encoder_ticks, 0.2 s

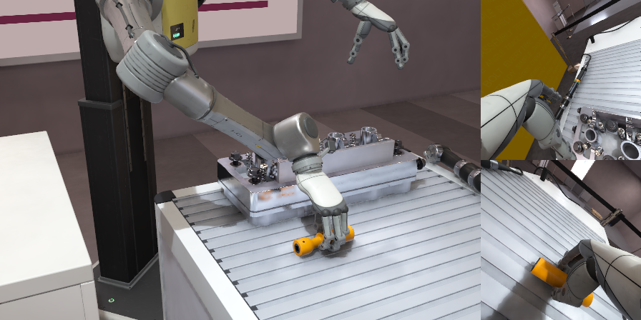R joints 55 63 -92 100 29 -66 119, 652 -404 19, 0 0 -100, 74 -68 0, 29, tips 15 27 134, 25 71 136, 6 72 135, -11 67 131. L joints 104 36 -89 86 -108 69 -103, 674 -30 320, 0 0 -100, -100 0 0, 104, tips 9 10 133, 25 -112 135, 6 -113 135, -11 -113 131. Torso joints 734. Camera 820 -1368 612, -33 86 -39, 94 35 -1
2673,2764,1004,3181,2377,1291,3402,29,15,27,134,25,71,136,6,72,135,-11,67,131,3226,2461,1039,3024,821,2831,881,104,9,10,133,25,-112,135,6,-113,135,-11,-113,131,734

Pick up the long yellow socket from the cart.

2677,2768,1006,3188,2381,1287,3399,13,18,63,120,22,48,127,6,59,130,-11,67,131,3226,2462,1039,3024,821,2831,882,104,9,10,133,25,-112,135,6,-113,135,-11,-113,131,734
